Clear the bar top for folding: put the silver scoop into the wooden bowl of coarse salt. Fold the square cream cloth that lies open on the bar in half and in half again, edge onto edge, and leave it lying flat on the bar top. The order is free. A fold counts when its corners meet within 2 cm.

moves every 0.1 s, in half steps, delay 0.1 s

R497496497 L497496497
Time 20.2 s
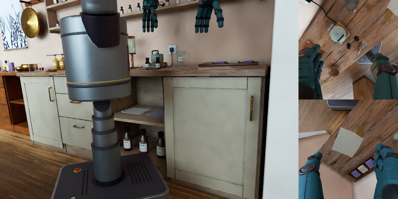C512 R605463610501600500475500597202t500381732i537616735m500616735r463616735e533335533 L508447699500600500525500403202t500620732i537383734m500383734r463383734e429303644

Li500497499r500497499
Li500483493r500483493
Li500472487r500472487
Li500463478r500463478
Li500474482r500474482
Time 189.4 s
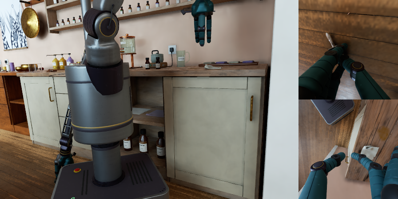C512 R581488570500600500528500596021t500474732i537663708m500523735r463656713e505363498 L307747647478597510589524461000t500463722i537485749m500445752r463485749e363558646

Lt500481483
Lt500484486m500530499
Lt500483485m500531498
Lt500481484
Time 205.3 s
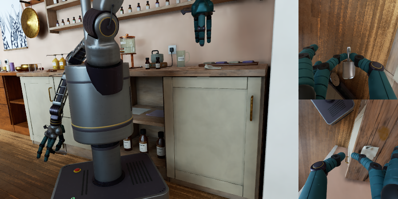C512 R581488570500600500528500596021t500474732i537663708m500523735r463656713e504363498 L299682644480598509537500593005t500520731i537375732m500487734r463376732e349501682

Lt500476489i500501501m500537479r500501500
Lt500481492i500505502m500530484r500505502
L502496498t500486495i500509503m500523489r500508503
Lt500490496i500505502m500518492r500505502
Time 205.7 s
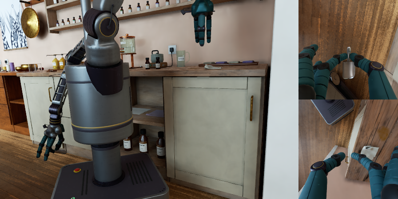C512 R581488570500600500528500596021t500474732i537663708m500523735r463656713e504363498 L299682644481598508537499593005t500520731i537378733m500486734r463378733e348500681

L500486498i500499500r500499500
L498464498i500496499r500496499
L496436499500502500500i500496498r500496498
L494414499t500488495i500497499m500520491r500497499e495426515
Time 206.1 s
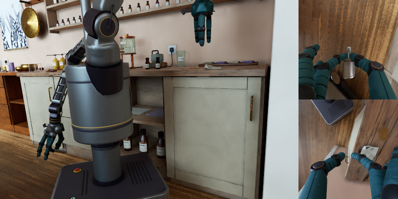C512 R581488570500600500528500596021t500474732i537663708m500523735r463656713e504363498 L299676644480598509537499593006t500521731i537379734m500486734r463379734e348494684

L493402497500502500500t500485493i500497499m500524488e493410514
L496396499t500482492m500528486r500498499e494406511
L496396499500502498500t500479491m500532483e495406507
L493396497500502498500t500477490m500536481e497404505
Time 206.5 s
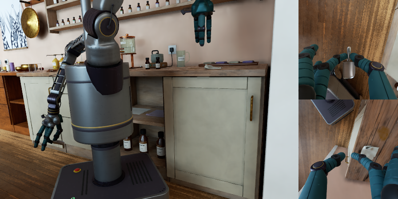C512 R581488570500600500528500596021t500474732i537663708m500523735r463656713e504363498 L298655644479597509538500592005t500520731i537376732m500487734r463376733e349475687

L493396497500504498500t500475488m500539478e498404498
L494396499e499398494
L493394497500502498500e499398488
L493394497500502500500e505396487
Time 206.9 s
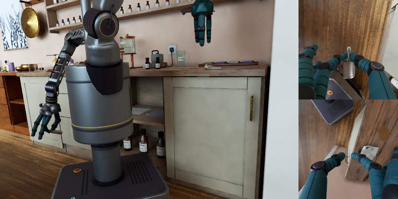C512 R581488570500600500528500596021t500474732i537663708m500523735r463656713e504363498 L296633644479597509540500592005t500520731i537376732m500487734r463376732e350454688

L493394497
L493394497500502498500
L493394497
L493396497500502498500e530412487
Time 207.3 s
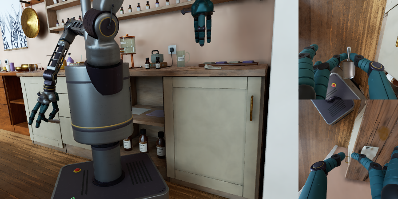C512 R581488570500600500528500596021t500474732i537663708m500523735r463656713e504363498 L296613643478597509541501591005t500520731i537376732m500487734r463376732e353437685

L494394499500504500500e538416487
L495394503e536408476
L495394505502502500500
L498394509
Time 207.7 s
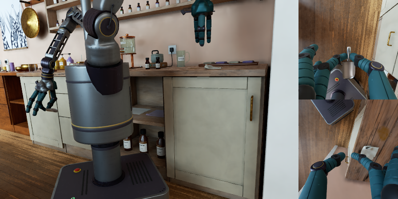C512 R581488570500600500528500596021t500474732i537663708m500523735r463656713e505363498 L295590644477597509542501591005t500520731i537376732m500487734r463376732e361416682

L499396513500504500500
L500396516
L500396518500502500500
L501396522502502500500
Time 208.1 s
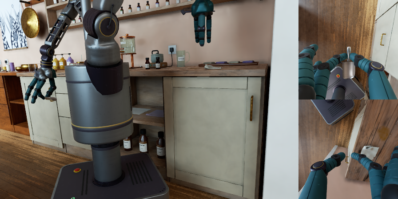C512 R581488570500600500528500596021t500474732i537663708m500523735r463656713e504363498 L295568647476597510544501590005t500520731i537376732m500487734r463376732e372395673

L501400524502504500500
L503408522
L502424518500502500500
L499442513
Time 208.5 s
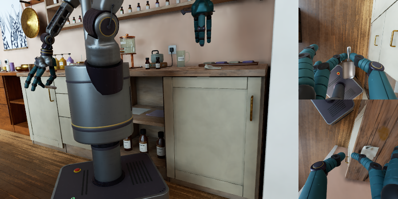C512 R581488570500600500528500596021t500474732i537663708m500523735r463656713e504363498 L296547652475596511545501589005t500520731i537376732m500487734r463376732e385377662

L498464509502502500500
L497484503
hold
Lt500479491i500502501m500534482r500502501
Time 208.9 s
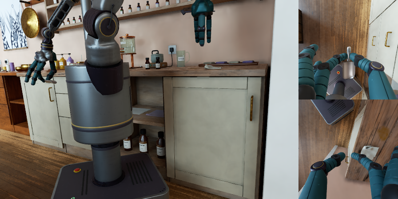C512 R581488570500600500528500596021t500474732i537663708m500523735r463656713e504363498 L297539654475596512546501589005t500520731i537376732m500487734r463376732e390372657

Lt500484493i500507502m500527486r500507503
Lt500489496m500520491r500508503
Lt500490497i500502501m500518492r500503501
Lt500490496i500497499r500497499
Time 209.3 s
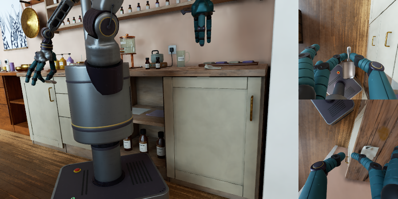C512 R581488570500600500528500596021t500474732i537663708m500523735r463656713e505363498 L296539654475596512546501589005t500520731i537382734m500486734r463381734e390372657

L497496497i500496499r500495498
hold
Li500497499r500497499
hold
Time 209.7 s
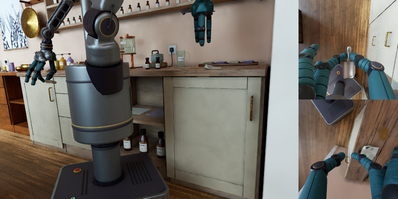C512 R581488570500600500528500596021t500474732i537663708m500523735r463656713e505363498 L296539654475596512546501589006t500521731i537377733m500487734r463377733e390372657

hold
R497492497 L500494498
R497484497e500488502 L500484498e499486496
R500472498e502476502 L500474498e498474498
R500464498e503464503 L498462498t500488495i500499499m500520491e498466502
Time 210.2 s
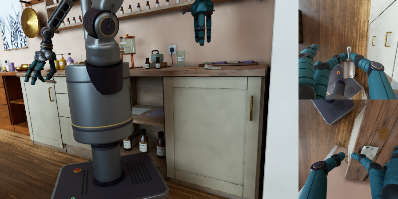C512 R581486570500600500528500596021t500474732i537663708m500523735r463656713e504360498 L296537653475596512546501589006t500521731i537377733m500487734r463376733e390369656

R500458498e500460502 L500456498t500489496m500518492e500460502
R498448498e500458500 L498448498e503454497
R497444497e498458498 L500448498e503454495
R499452496e500458500 L498452498e502458500
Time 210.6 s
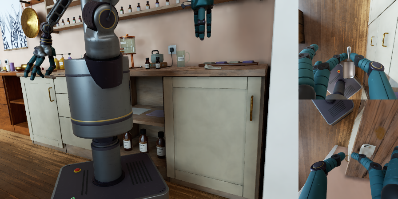C512 R581476570500600500528500596021t500474732i537663708m500523735r463656713e504351497 L296527654475596512546501589006t500521731i537376732m500487734r463376733e391359655

R499454496e500460502 L500454498e500460502
R500458498e503460503 L500458498e498462502
R498456498e500460502 L498458498e498460502
R497456497e500460502 L497456497e500460502
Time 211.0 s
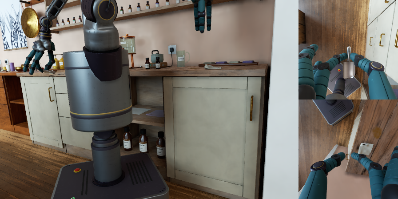C512 R581467570500600500528500596021t500474732i537663708m500523735r463656713e504342498 L296518654475596512546501589006t500521731i537376732m500487734r463376733e391350655

R497456497e500460502 L499456496e500460502
R500460498e502460502 L500460498e498462502
R500458498e502460502 L498458498e498462502
R500456498e502460502 L498458498e498462502
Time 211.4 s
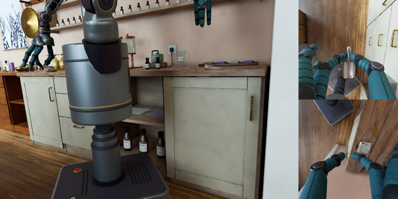C512 R581459570500600500528500596021t500474732i537663708m500523735r463656713e504335498 L296510654475596512546501589006t500521731i537376732m500487734r463376733e391344655

R497454497e500460502 L500456498e500460502
R497458497e500460502 L499460496e498462502
R499458496e500460502 L497458497e498462502
R499458496e502460502 L497458497e498462502
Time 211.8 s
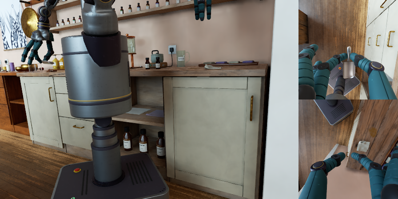C512 R581450570500600500528500596021t500474732i537663708m500523735r463656713e504327498 L296501654475596512546501589006t500521731i537376732m500487734r463376733e391335655

R498456498e502460502 L500456498e500460502
R498456498e500460502 L500456498e500460502
R499456496e500460502 L498458498e500460502
R499458496e502460502 L497458497e498462502
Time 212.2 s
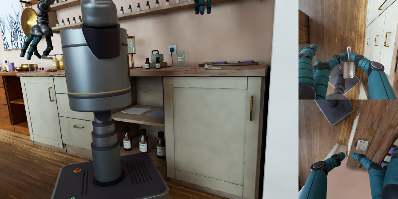C512 R581442570500600500528500596021t500474732i537663708m500523735r463656713e504318498 L297492654475596512546501589006t500521731i537376732m500487734r463376733e391326655

R497458497e502460502 L497458497e498460502
R497462497e503460503 L500462498e497462505
R497470497e505462503 L500470498e494468510
R498480498e505476503 L500480498e493480508
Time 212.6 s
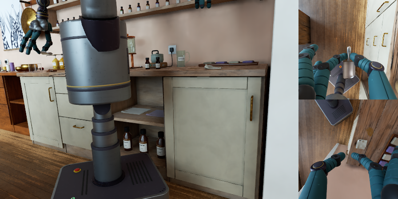C512 R581433570500600500528500596021t500474732i537663708m500523735r463656713e504307498 L296483654475596512546501589006t500521731i537376732m500487734r463376733e390316656

hold
hold
R499494494
hold
